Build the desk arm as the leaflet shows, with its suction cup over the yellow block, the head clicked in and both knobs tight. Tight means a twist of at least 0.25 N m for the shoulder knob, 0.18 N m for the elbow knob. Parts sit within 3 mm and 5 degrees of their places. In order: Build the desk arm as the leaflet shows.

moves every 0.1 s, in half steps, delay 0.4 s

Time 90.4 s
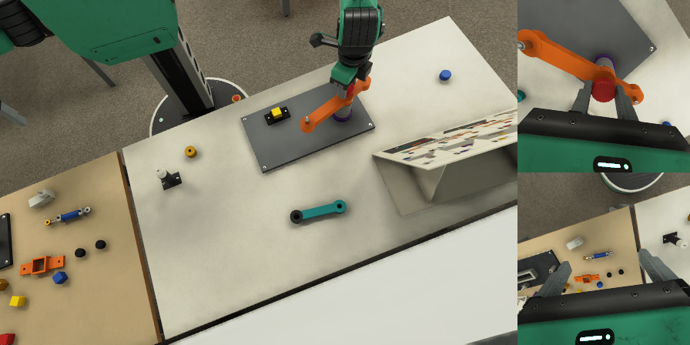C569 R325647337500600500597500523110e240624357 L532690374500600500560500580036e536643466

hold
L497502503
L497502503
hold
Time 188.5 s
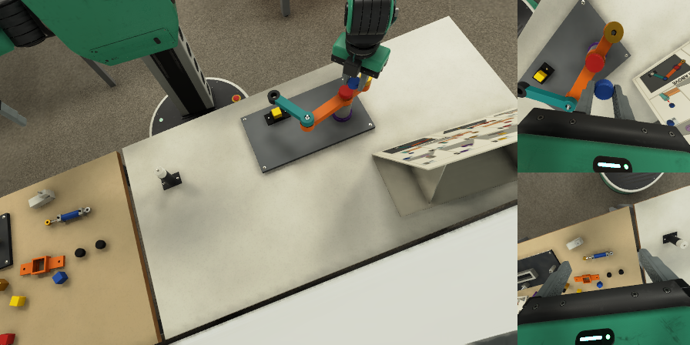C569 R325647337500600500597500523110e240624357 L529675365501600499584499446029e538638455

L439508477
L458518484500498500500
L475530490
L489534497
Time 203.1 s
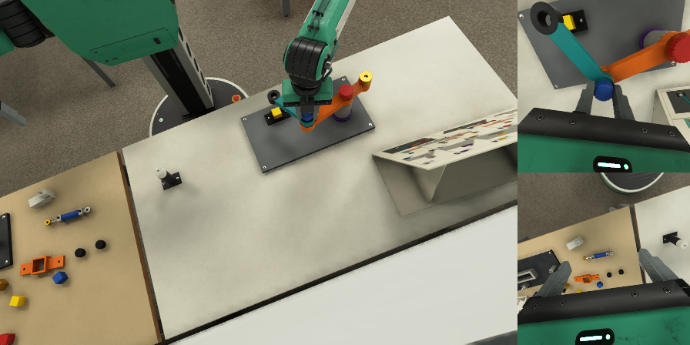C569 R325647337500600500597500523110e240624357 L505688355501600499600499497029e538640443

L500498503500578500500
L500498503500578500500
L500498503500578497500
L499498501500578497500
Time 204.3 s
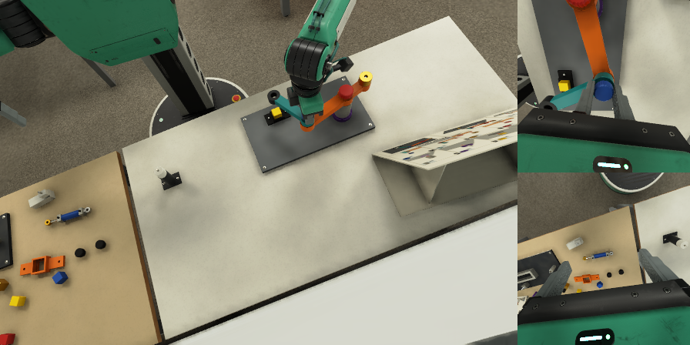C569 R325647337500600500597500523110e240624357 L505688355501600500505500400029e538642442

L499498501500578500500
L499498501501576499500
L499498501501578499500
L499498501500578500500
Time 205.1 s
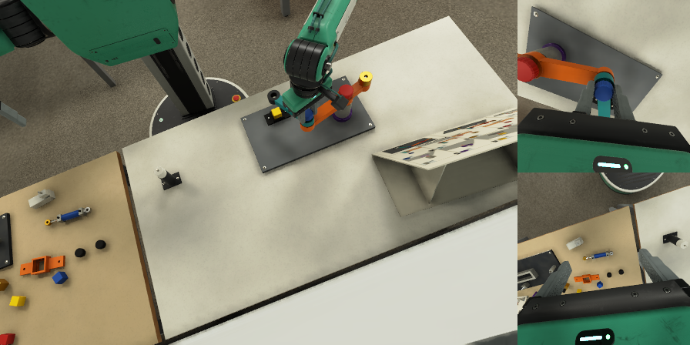C569 R325647337500600500597500523110e240624357 L505688355501600499412500453029e538643442

hold
hold
L499498501500500500516
hold
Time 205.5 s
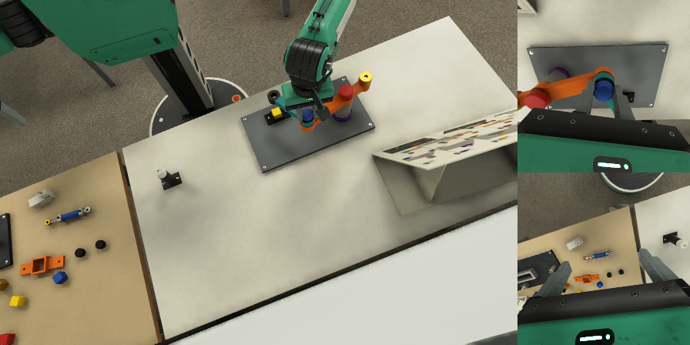C569 R325647337500600500597500523110e240624357 L505688355500600499401500486029e538643442

hold
hold
hold
hold
L500498503500474500500
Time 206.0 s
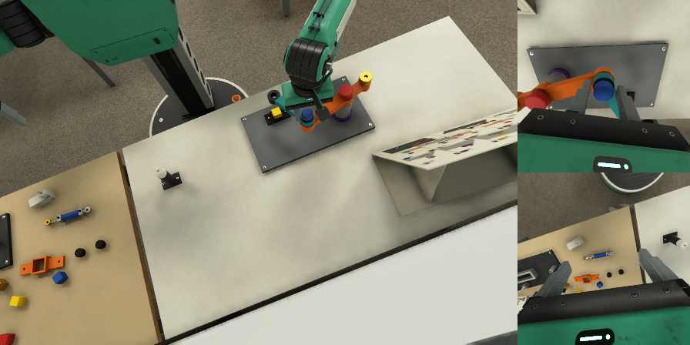C569 R325647337500600500597500523110e240624357 L505688355500600499401500486045e538643442

L500498503499426501500
L499498501499390501500
L497498503499378501500
L497500503500376500500
L500498503500378500500
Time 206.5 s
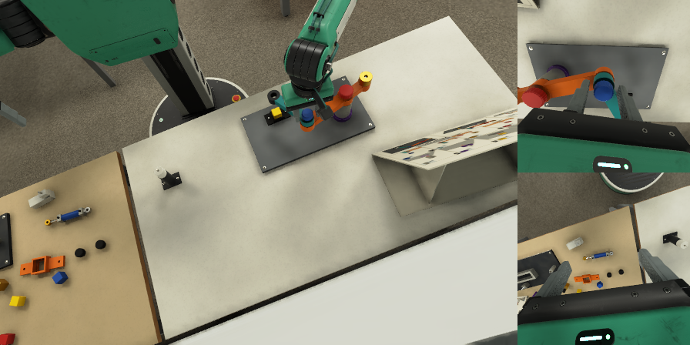C569 R325647337500600500597500523110e240624357 L505688355500600499407500463045e538643442

L499498501499376501500
L499498501499376501500
L500498503500376500500
L501498501500376500500
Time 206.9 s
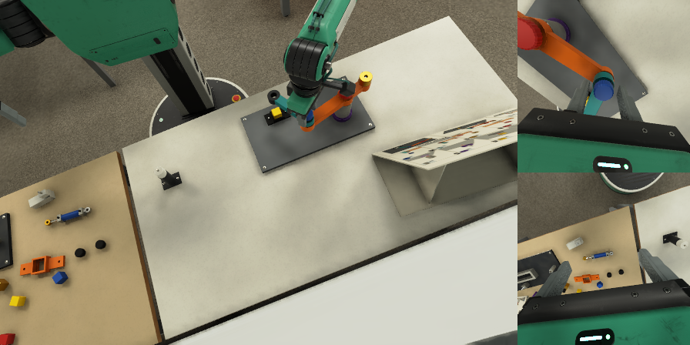C569 R325647337500600500597500523110e240624357 L505688355501600499470499405045e538644442

L499498501499376501500
L499498501499376501500
L499498501499376501500
L499498501499376501500
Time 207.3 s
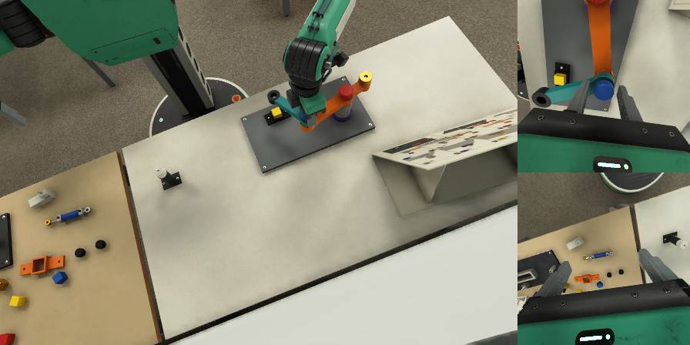C569 R325647337500600500597500523110e240624357 L505688355501600499556498417045e538645442

L500498503500402500500
L500498503500450500500
L499498501
hold
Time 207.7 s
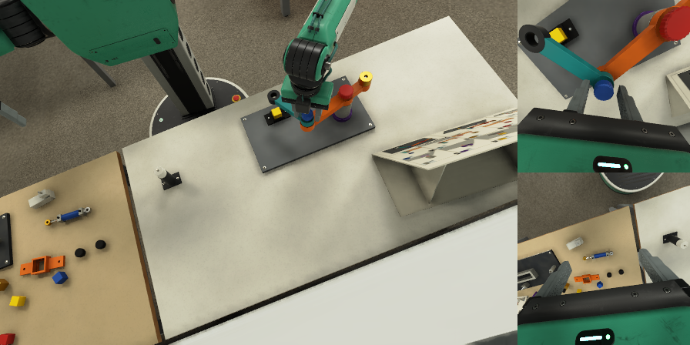C569 R325647337500600500597500523110e240624357 L505688355501600499598499481045e538646442

hold
hold
L499498501500500500497
hold
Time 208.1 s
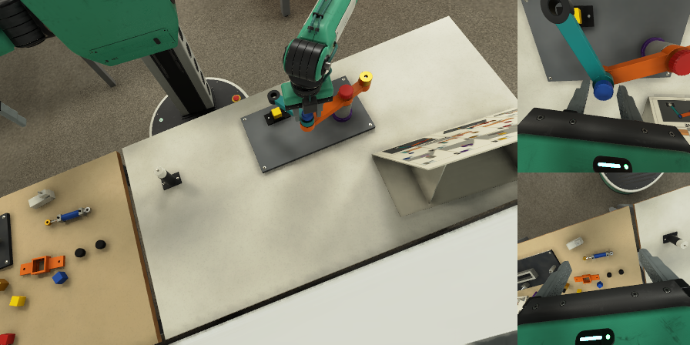C569 R325647337500600500597500523110e240624357 L505688355501600499599499514045e538646442

L499498501500500500497
hold
L500498503500500500497
hold
L499498501500500500497
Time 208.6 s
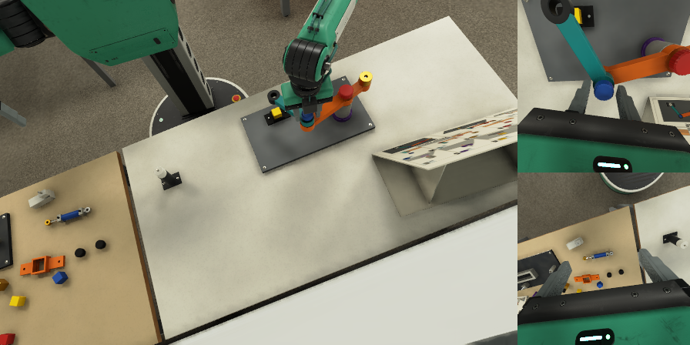C569 R325647337500600500597500523110e240624357 L505688355501600499599499514039e538646441

hold
L499498501499500499497
hold
L500498503500500500497
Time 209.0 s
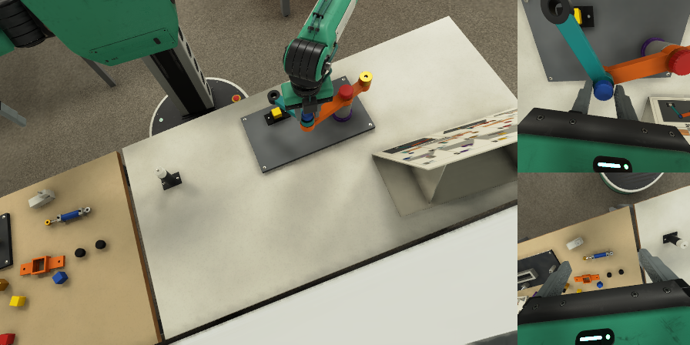C569 R325647337500600500597500523110e240624357 L505688355501600500599499514033e538646441

hold
hold
hold
hold
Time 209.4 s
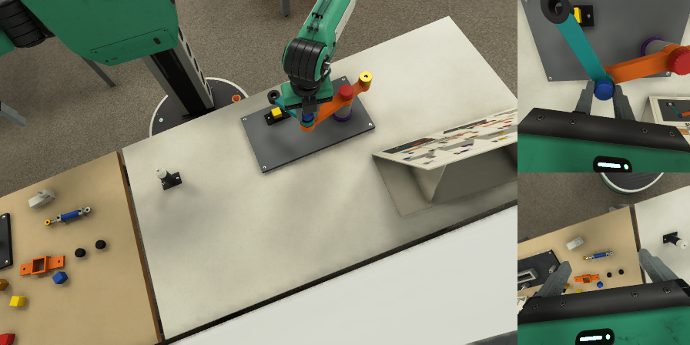C569 R325647337500600500597500523110e240624357 L505688355502600499599499514029e538646442

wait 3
L499498501500518500500
L499498501500550500500
L497498503500574500500
L497498503501582499500
L497498503501582499500
L499498501501582499500
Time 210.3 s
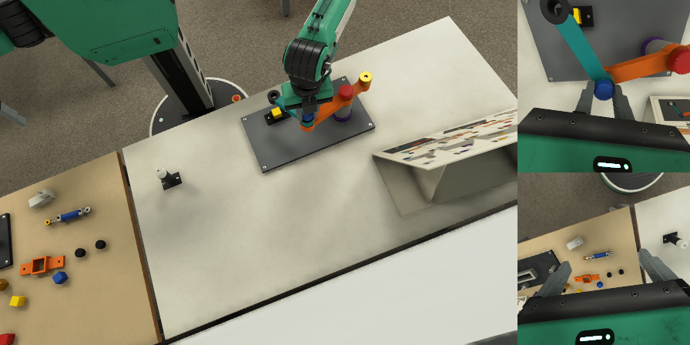C569 R325647337500600500597500523110e240624357 L505688355501600499600499505029e538646442

L499498501500582500500
L499498501500582500500
L499498501499582499500
L500498503500582497500
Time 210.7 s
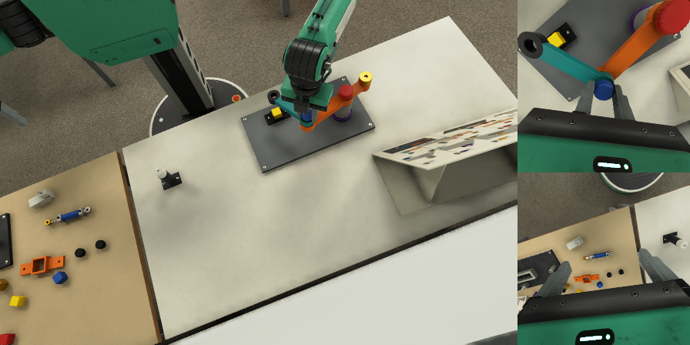C569 R325647337500600500597500523110e240624357 L505688355501600499586499449029e538647441

L500498503500582497500
L499498501501582499500
L499498501500582500500
L499498501500582500500
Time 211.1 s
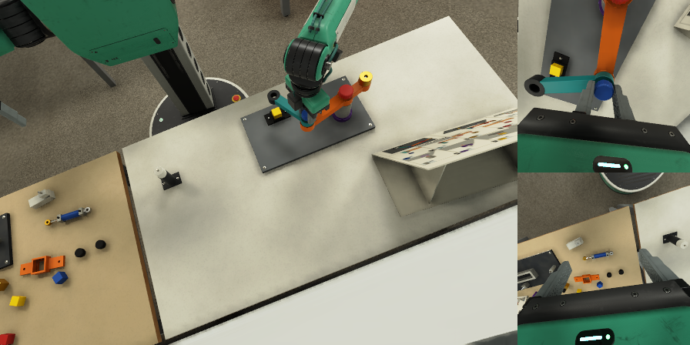C569 R325647337500600500597500523110e240624357 L505688355501600499542498409029e538647442

L499498501500582500500
L500498503499582499500
L500498503499582499500
L500498503501582499500
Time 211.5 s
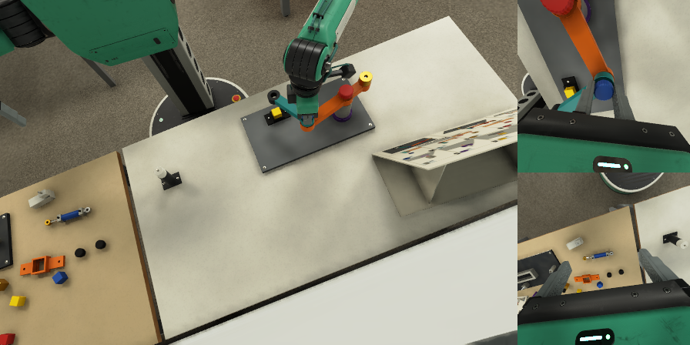C569 R325647337500600500597500523110e240624357 L505688355500600499484499401029e538648442

L499498501501582499500
L499498501501582499500
L499498501500582500500
L499498501500566500500
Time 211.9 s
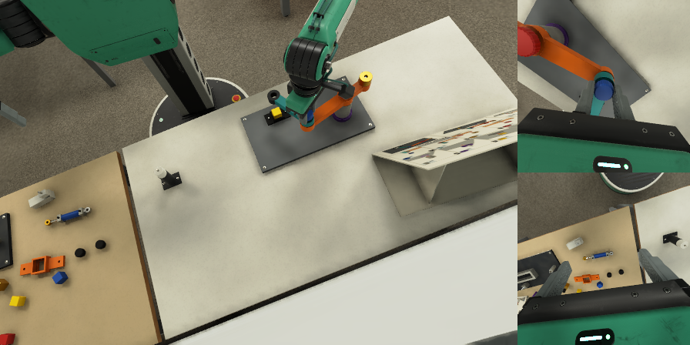C569 R325647337500600500597500523110e240624357 L505688355500600499431499428029e538648442

L499498501500534500500
hold
hold
L499498501500500500516
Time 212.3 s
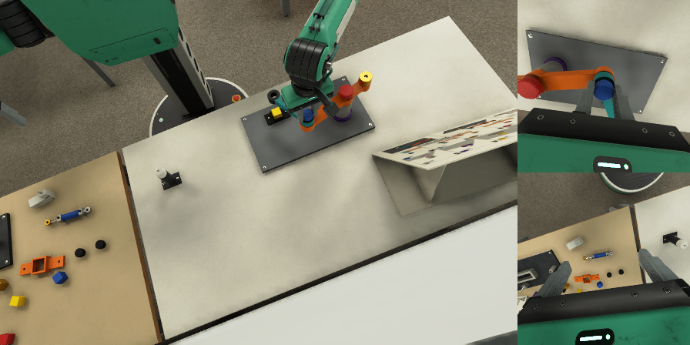C569 R325647337500600500597500523110e240624357 L505688355500600499402500478029e538649442

hold
hold
hold
hold
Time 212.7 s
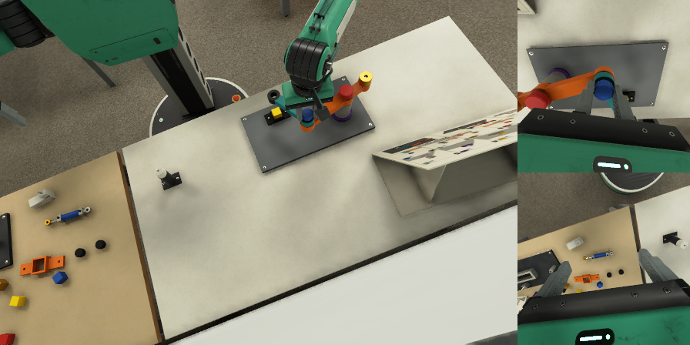C569 R325647337500600500597500523110e240624357 L505688355500600499401500486029e538649441

L500498503500474500500
L500498503500426500500
L499498501499390501500
L499498501499376501500
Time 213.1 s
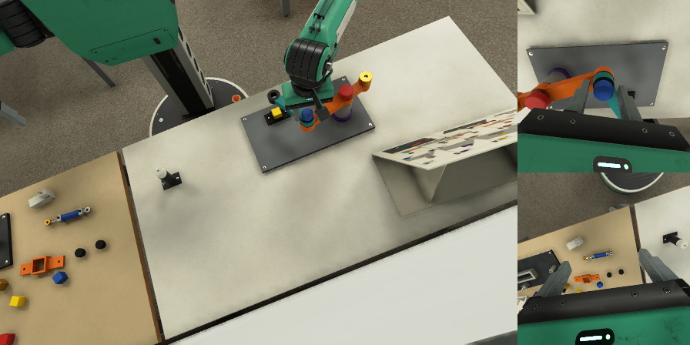C569 R325647337500600500597500523110e240624357 L505688355500600499401500487045e538649441

L499498501499376501500
L499498501500376500500
L499498501500376500500
L500498503499378501500
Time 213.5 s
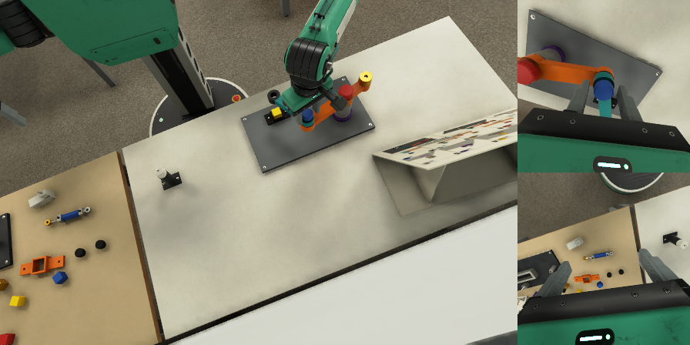C569 R325647337500600500597500523110e240624357 L505688355500600499431499427045e538649442

L500500503497376500500
L500498503500376500500
L500498500499376501500
L500498500499376501500
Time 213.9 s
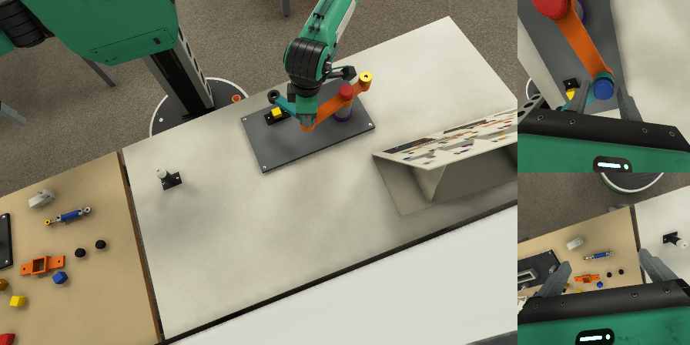C569 R325647337500600500597500523110e240624357 L505688355500600498514498401045e538650442

L499498501499376501500
L499498501499376501500
L500498503499402501500
L500498503500452500500
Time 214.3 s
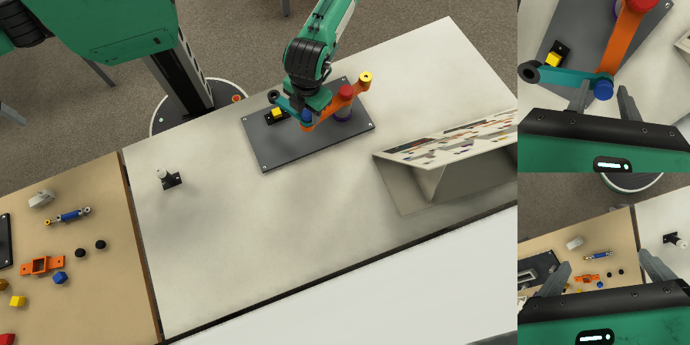C569 R325647337500600500597500523110e240624357 L505688355502600498586498449045e538650441

L497498503500486500500
hold
L499498501
hold
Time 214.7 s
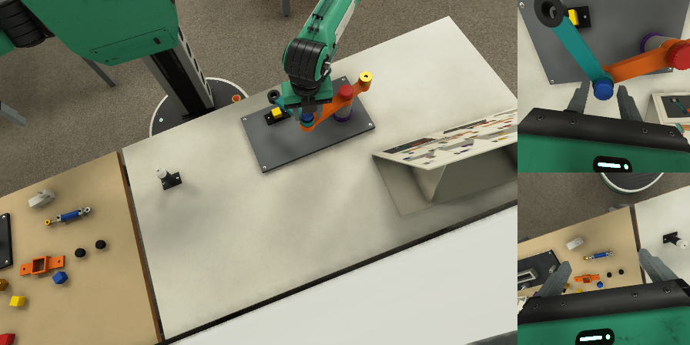C569 R325647337500600500597500523110e240624357 L505688355502600499599498513045e538651441

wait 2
L500498503500500500497
hold
L499498501500500500497
L499498501
L499498501500500500497
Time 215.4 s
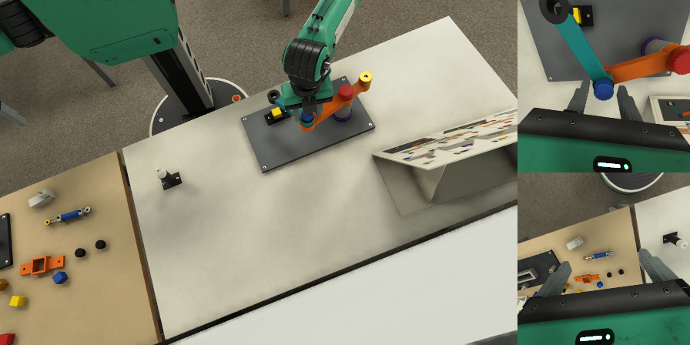C569 R325647337500600500597500523110e240624357 L505688355502600499599498513045e538651441

hold
L499498501500500500497
hold
L500498503500500500497
